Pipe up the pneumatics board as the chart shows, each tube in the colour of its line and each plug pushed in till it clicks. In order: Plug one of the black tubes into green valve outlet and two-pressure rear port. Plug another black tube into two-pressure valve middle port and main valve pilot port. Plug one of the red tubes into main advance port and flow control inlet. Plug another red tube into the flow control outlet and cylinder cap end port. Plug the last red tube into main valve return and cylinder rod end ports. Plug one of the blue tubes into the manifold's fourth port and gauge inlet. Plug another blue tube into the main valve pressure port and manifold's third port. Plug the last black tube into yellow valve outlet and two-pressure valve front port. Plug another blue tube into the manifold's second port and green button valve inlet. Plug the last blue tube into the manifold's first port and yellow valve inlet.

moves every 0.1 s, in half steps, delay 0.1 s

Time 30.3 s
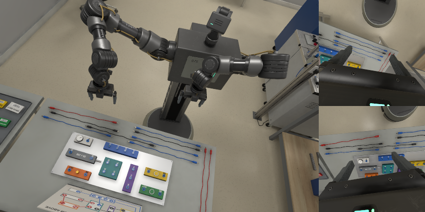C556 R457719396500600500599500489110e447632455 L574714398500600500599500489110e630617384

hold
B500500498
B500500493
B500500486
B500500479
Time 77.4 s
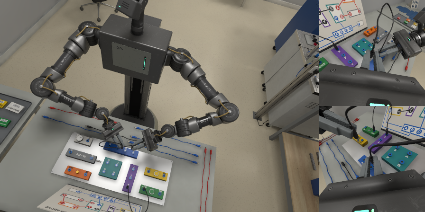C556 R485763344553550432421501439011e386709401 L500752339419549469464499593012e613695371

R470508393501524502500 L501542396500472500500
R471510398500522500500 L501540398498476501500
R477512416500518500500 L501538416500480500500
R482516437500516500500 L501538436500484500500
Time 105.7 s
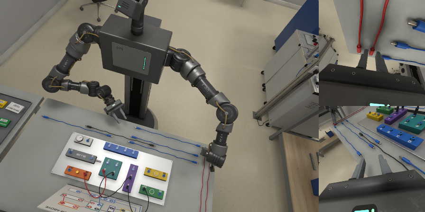C556 R483775397559550437427500432039e375746440 L621788358512586549403500524022e613687371

hold
hold
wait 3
L497498500
hold
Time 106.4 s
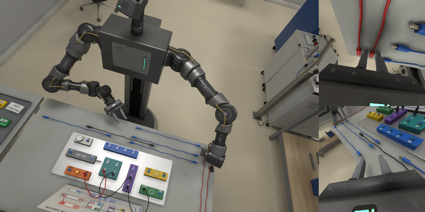C556 R483775397559550437427500432039e375746440 L621789358512587548403500524022e613689370

hold
hold
L500500500500500500478
hold
hold
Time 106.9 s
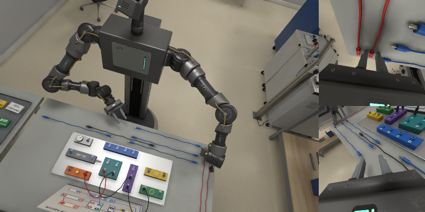C556 R483775397559550437427500432039e375746440 L621789358512587548403500524021e613689370

hold
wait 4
L500492500
L499484498
L499472491496500501500
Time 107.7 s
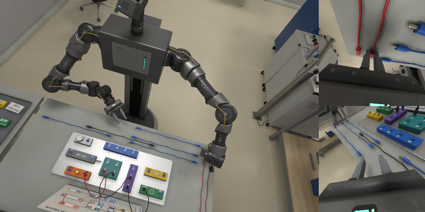C556 R483775397559550437427500432039e375746440 L621789358512587548403500524012e613688370

L497460482490498503500
L493444470483498504500
L490432458477500506500
L487422448470500507500
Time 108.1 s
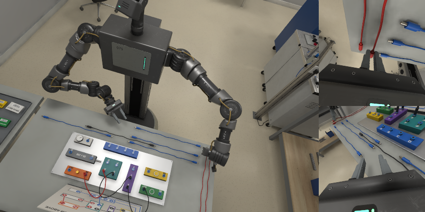C556 R483775397559550437427500432039e375746440 L620781354510590542403500524012e617682373

L485418442464500508500
L485418437463500510500
L484418433463500510500
L484422433463500510500e532470541
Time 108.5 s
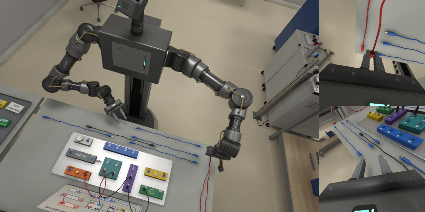C556 R483775397559550437427500432039e375746440 L617762340504599516403500524012e628671384

L483422431460500509500e528472539
L483426436460500509500
L485428437461500511500
L485428437463500510500
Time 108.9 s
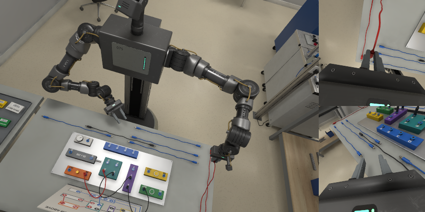C556 R483775397559550437427500432039e375746440 L613746327498599488403500524012e634667392

L485428437463500510500
L483426436460500509500
L485426437460500509500
L485422442463500510500
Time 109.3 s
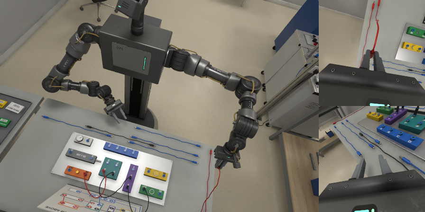C556 R483775397559550437427500432039e375746440 L610731313491592462403500524012e637667397

L486418446463500510500
L488410452463500510500
L491402460466500507500
L491394467469500508500
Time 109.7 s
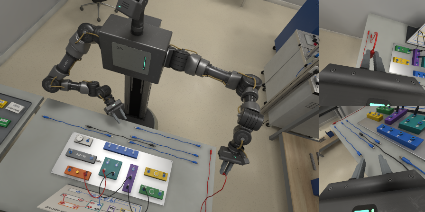C556 R483775397559550437427500432039e375746440 L608716304486580442403500524012e639668401

L492388471470500507500
L492386479471500508500e505486514
L493386483471500508500e505484514
L490396497475506506500
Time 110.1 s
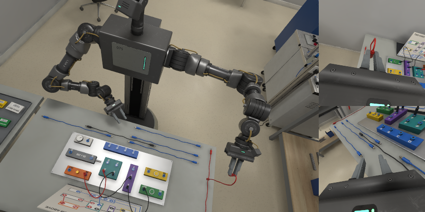C556 R483775397559550437427500432039e375746440 L606693298482565426403500524012e640666403

L485410513479512505500
L480428537486518505500
L475446557491524504500
L468462579494532502500
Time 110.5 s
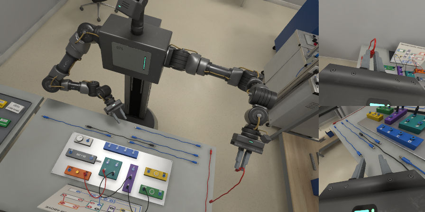C556 R483775397559550437427500432039e375745440 L603675300474553419405500531012e642665407

L464476597498538501500
L464482607500540500500
L463484610501542502500
L463484610501542502500
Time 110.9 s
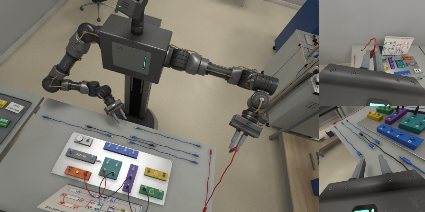C556 R483775397559550437427500432039e375745440 L596668321452549427417501555012e646673416

L462484608503542500500
L455486601502542499500
L445490591502542499500
L432492581502542499500
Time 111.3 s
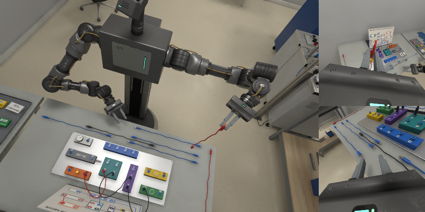C556 R483775397559550437427500432039e375745440 L589665340436549442433500574012e648676419

L424494569503542500500
L413496557501540502500
L403500547501540502500
L398502543501540502500
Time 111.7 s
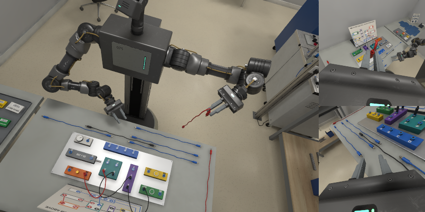C556 R483775397559550437427500432039e375745440 L571663356421550465459500591012e647674418

L396502540501540502500
L395500539500540500500
L396500537500538500500
L398500539501538502500e476456460
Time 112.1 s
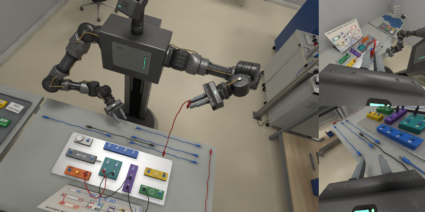C556 R483775397559550437427500432039e375745440 L550663364414550488486500599012e644667411

L399500541501540502500e469452453
L399498541501540502500
L399502541501538502500
R500500500 L402506538501536502500
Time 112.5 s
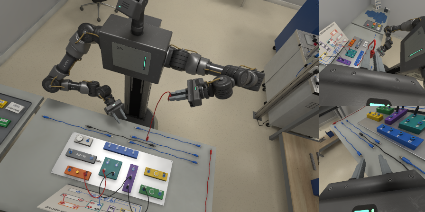C556 R483775397559550436427500432039e375746440 L530663373414550512513500599012e636657400

L410510535501534502500
L425522529501530502500
L440534523501524502500e457482454
L457552516501518502500
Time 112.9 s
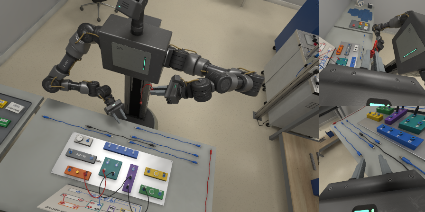C556 R483775397559550437427500432039e375746440 L512666379419550531536500593012e626652388

L471568511500512500500
L485582506
L496588501
L503588500
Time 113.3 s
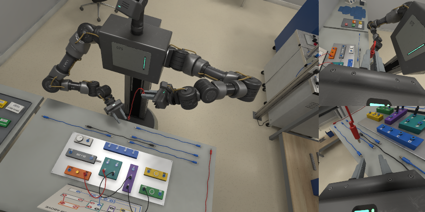C556 R483775397559550437427500432039e375746440 L507678381421550537543500590012e623654384

L503582500
L500576500e499524491
L497568500e499518491
L498556501
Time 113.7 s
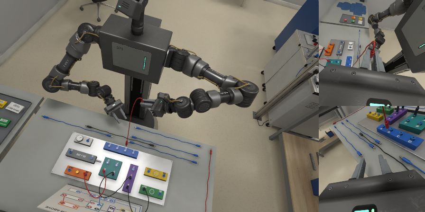C556 R483775397559550437427500432039e375746440 L507696381421549537542500591012e624661382

L501544502
L501530502
L501520502
L500506500
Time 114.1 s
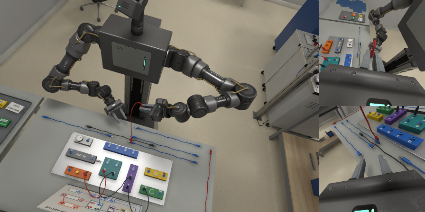C556 R483775397559550437427500432039e375746440 L507706381421550537542500591012e623664380

L499492498
L499478498
L500470500
L501464502
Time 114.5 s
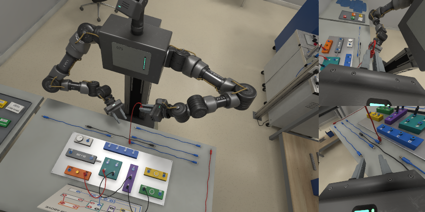C556 R483775397559550437427500432039e375746440 L507704381421550537542500591012e623664381

L500460503
L500474503
hold
L500498500
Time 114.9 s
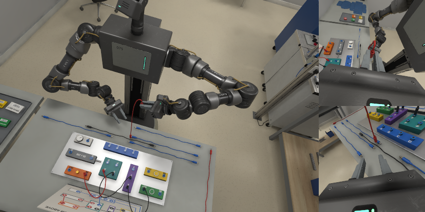C556 R483775397559550437427500432039e375746440 L507698381421550536542500591012e623662381

hold
hold
L500488500
L500476500
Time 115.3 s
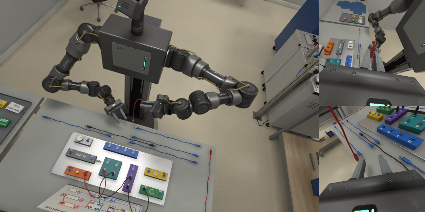C556 R483775397559550437427500432039e375746440 L507698381421550537542500591012e623662381

L500476500
L500484500
L500492500
hold
